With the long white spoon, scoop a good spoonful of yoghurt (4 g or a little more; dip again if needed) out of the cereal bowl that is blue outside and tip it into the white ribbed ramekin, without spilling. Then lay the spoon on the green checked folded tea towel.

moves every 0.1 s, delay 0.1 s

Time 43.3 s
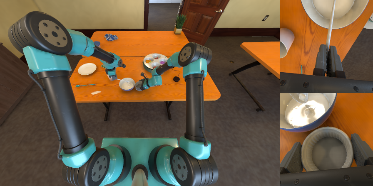C555 R499679398422558526531500595089 L448649395505600501514500401006

hold
hold
hold
hold
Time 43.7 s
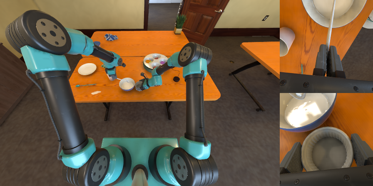C555 R499679398422558526531500595089 L448647395505600501514500401006

hold
L500501500500500499500
L500502500500500498500
L500504500501500496500
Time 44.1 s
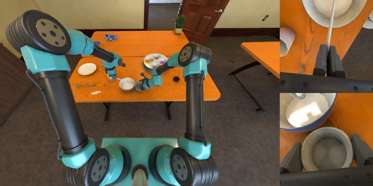C555 R499679398422558526531500595089 L448648395505600501514500401006

L501506500501500494500
L501509499501500491500
L502510499501500490500
L502510500502500490500
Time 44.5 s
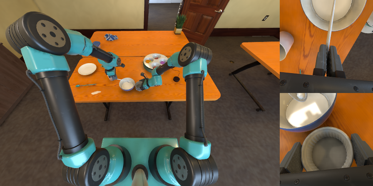C555 R499679398422558526531500595089 L449650395514599502514500401006

L503510500502500490500
L503510499501500490500
L504510499501500490500
L506508500501500492500
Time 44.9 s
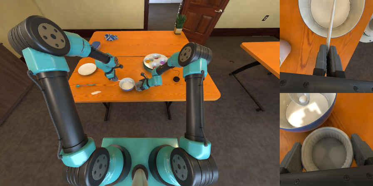C555 R499679398422558526531500595089 L450655394528596504514500401006

L508506500501500495500
L510504500500500496500
L511503500500500497500
L512502500
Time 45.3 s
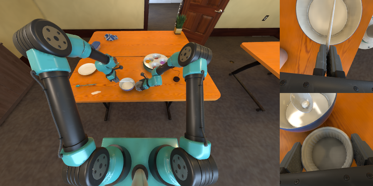C555 R499679398422558526531500595089 L453658394537593505514500401006

L512502499500500498500
L512503500
L512503500500500498500
L512502500501500498500
